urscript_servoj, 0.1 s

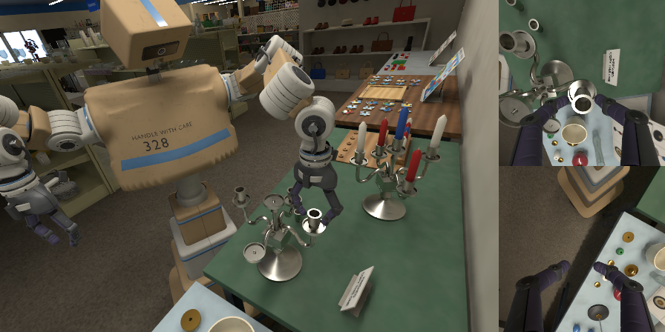R joints 145 52 -123 134 -77 31 115, 288 -326 261, 0 0 -100, 62 78 1, 36, tips 0 -27 146, 0 26 146. L joints 116 0 -133 49 -74 46 -22, 513 199 232, 0 1 -100, 93 37 0, 39, tips 0 28 146, 0 -28 147. Torso joints 484. Base. Camera 833 -77 637, -78 33 -53, 45 88 -12
servoj([2.5374, 0.9010, -2.1380, 2.3308, -1.3450, 0.5331, 2.0028]) # right
rq_move(182) # right
set_thumb([0.000, -0.027, 0.146]) # right
set_index([0.000, 0.026, 0.146]) # right
servoj([2.0333, 0.0015, -2.3150, 0.8600, -1.2953, 0.7988, -0.3831]) # left
rq_move(176) # left
set_thumb([0.000, 0.028, 0.146]) # left
set_index([0.000, -0.028, 0.147]) # left
set_torso([0.484])
set_base([0.000, 0.000, 0.0000])

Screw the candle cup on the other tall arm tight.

servoj([2.5310, 0.9020, -2.1401, 2.3330, -1.3417, 0.5255, 2.0047]) # right
set_index([0.000, 0.027, 0.146]) # right
servoj([2.0194, -0.0059, -2.3080, 0.8340, -1.3163, 0.7960, 0.0824]) # left
rq_move(177) # left
set_index([0.000, -0.027, 0.146]) # left
set_torso([0.486])
set_base([0.000, 0.000, -0.0005])
